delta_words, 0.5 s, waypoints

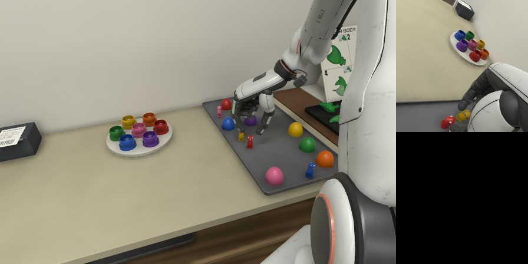R 141 444 688, 0 100 0, -94 0 33, 16, tips 21 40 176, 21 93 178, 9 62 105, -14 57 94, -31 55 85. Base. Camera 521, -3 55 84, 100 6 0

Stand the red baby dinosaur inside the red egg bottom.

R down 22 near 3 tipaway 0 close 1t500500500i500500500m500500500r500499500l500500499 B500500500
